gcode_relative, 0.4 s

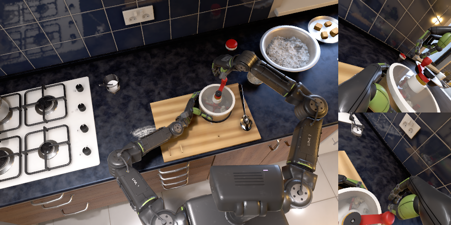R 631 -174 174, 0 0 -100, 91 41 0, 5, tips 15 37 125, 24 57 126, 7 57 126, -10 40 66, -22 39 59. L 550 -103 67, 0 -97 -26, -100 1 0, 96, tips 15 32 110, 21 -118 117, 4 -116 119, -12 -113 118, -27 -106 101. Base. Camera -39 186 1263, 44 -7 -89, -25 -97 -4

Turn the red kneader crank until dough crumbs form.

T1 G91 G1 X-53.5 Y-41.1 Z-0.1 A0.0 B0.0 C0.0 S6.1
T2 G91 G1 X-0.3 Y-0.3 Z0.1
